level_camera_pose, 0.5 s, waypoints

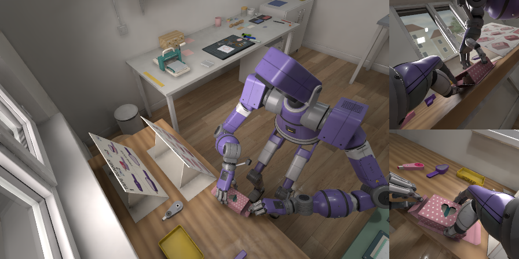R 89 961 466, 21 96 -20, -64 -2 -77, 71, tips 15 3 124, 21 90 126, 5 90 125, -12 90 122. L 177 973 395, -77 64 -5, 64 77 4, 2, tips 15 -34 124, 16 -59 126, 6 -44 74, -10 -40 66. Base. Camera 1001, -6 73 69, 100 9 0
R522740366521596480436498423071t500500500i500500500m500500500r500500500 L544743349423564495564577504002t500500500i500500500m500500500r500500500 B500500500

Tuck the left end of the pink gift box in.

R522740366521596480436498423057t500515500i500493500m500496500r500498500 L541741351424564494564577505004t500500501i499497499
